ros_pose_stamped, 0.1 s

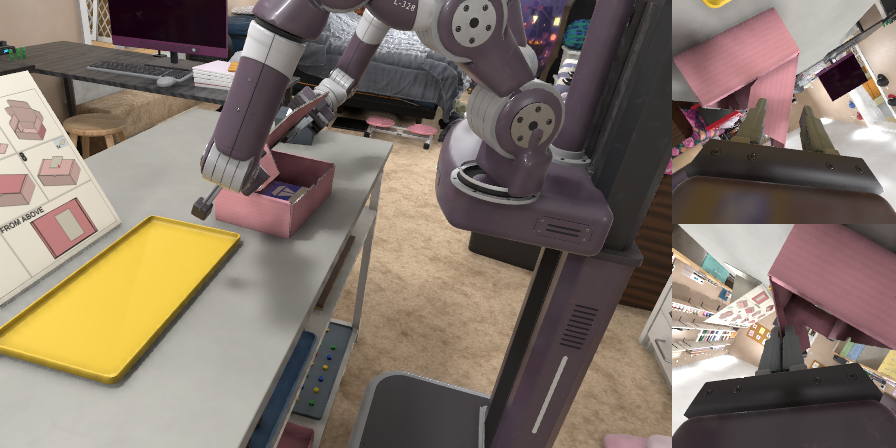R 496 -80 930, 32 86 -39, -78 0 -63, 7. L 482 160 945, 32 -87 -38, 75 -1 66, 48. Base. Camera 127 912 1283, 20 -86 -47, -96 -28 10
right_pose: {position: {x: 0.4964, y: -0.0797, z: 0.9304}, orientation: {x: -0.695, y: 0.462, z: 0.125, w: 0.536}}
right_gripper: {position: 0.0067}
left_pose: {position: {x: 0.4822, y: 0.1602, z: 0.9451}, orientation: {x: 0.701, y: 0.445, z: -0.117, w: 0.545}}
left_gripper: {position: 0.0477}
base: {forward: 0.0000, left: 0.0000, turn_left: 0.000}

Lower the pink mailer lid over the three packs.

right_pose: {position: {x: 0.4967, y: -0.0796, z: 0.9265}, orientation: {x: -0.695, y: 0.457, z: 0.120, w: 0.541}}
right_gripper: {position: 0.0039}
left_pose: {position: {x: 0.4887, y: 0.1682, z: 0.9667}, orientation: {x: 0.697, y: 0.479, z: -0.133, w: 0.517}}
left_gripper: {position: 0.0417}
base: {forward: 0.0001, left: -0.0001, turn_left: 0.000}
